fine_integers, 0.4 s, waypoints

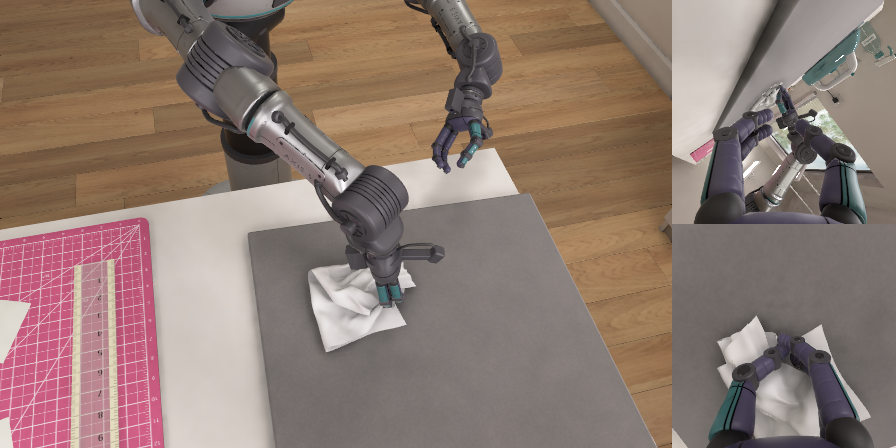R 486 -336 876, 27 5 -96, 46 -89 8, 0, tips 0 -1 96, 8 0 98, -8 6 97. L 466 -133 921, 23 -93 -29, 74 -3 67, 18, tips 0 15 96, 8 -14 97, -8 -14 97. Camera 583 -679 1510, -28 51 -82, 85 52 3
48604,-33615,87638,30063,7443,4252,0,0,-97,9603,760,1,9752,-760,589,9701,46593,-13264,92086,16389,9314,-3731,1790,0,1501,9603,760,-1420,9700,-760,-1420,9700

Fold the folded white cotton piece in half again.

48372,-33987,88638,30062,7442,4269,0,0,1636,8509,760,-1536,8847,-760,-882,8987,46577,-13308,92114,16388,9316,-3731,1696,0,1506,9656,760,-1388,9713,-760,-1388,9713
